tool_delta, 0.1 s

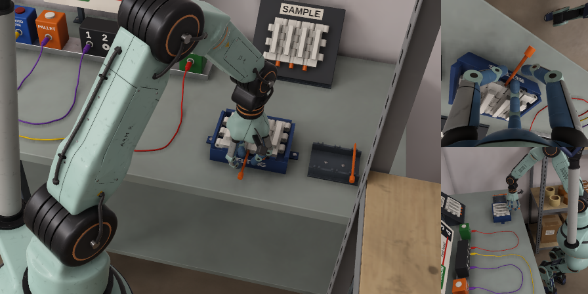R 98 1000 981, 0 100 2, -97 -1 23, 25, tips 0 -22 146, 19 11 147, -14 9 144. Base. Camera 1054, 3 70 71, 100 -4 0

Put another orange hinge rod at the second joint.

R502501498500500500510t500500500i500500500m487506504 B500500500
